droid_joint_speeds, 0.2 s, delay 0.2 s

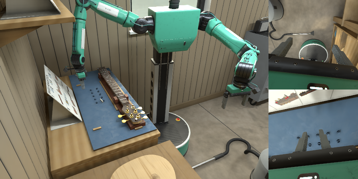R joints 12 119 -79 108 119 -24 52, 183 -698 125, 0 0 -100, -98 -22 0, 32. L joints 68 21 -66 72 66 -98 45, 702 130 197, 0 0 -100, 0 -100 0, 110. Torso joints 787. Base. Camera 1442 -556 833, -84 16 -52, 20 98 -2

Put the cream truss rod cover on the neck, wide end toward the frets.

[0.61, 0.13, -0.77, -0.19, 0.37, -0.05, -0.66, 0.71, 0.00, -0.01, 0.00, -0.02, 0.00, 0.01, -0.01, 0.00, 0.000, 0.000, 0.000, 0.00]
